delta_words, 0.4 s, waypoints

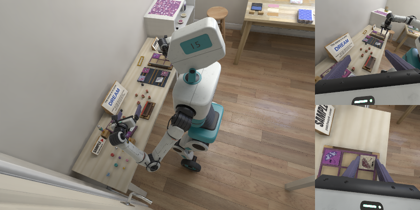R -33 1137 1197, 16 91 38, 94 -2 -35, 57. L -285 925 548, 5 47 88, 94 -31 11, 128. Base. Camera 1181, -11 85 52, 99 12 0

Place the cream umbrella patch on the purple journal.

R down 2 tipaway 1 tipleft 1 open 15 L right 0 B500500500
